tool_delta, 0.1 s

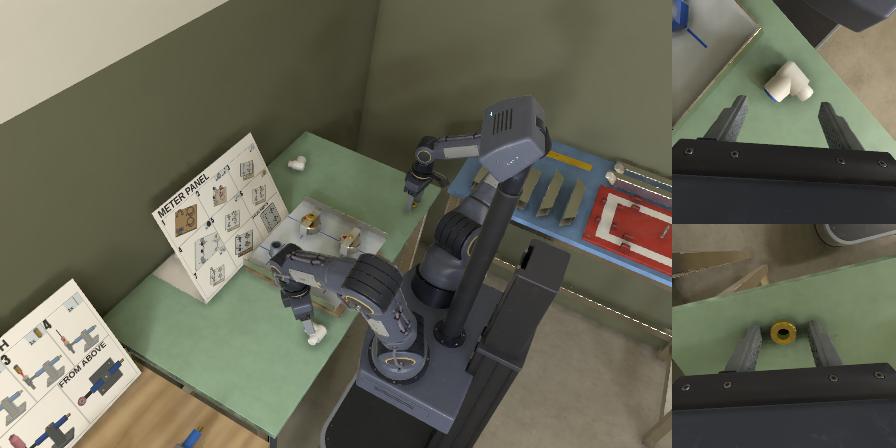R 391 1281 1417, 0 100 0, -60 0 -80, 50. L 49 1211 877, 25 97 5, 19 0 -98, 78. Base. Camera 1296, 7 70 71, 99 -10 0

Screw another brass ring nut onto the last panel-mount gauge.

R500500500500500500460 L500500500 B500500500
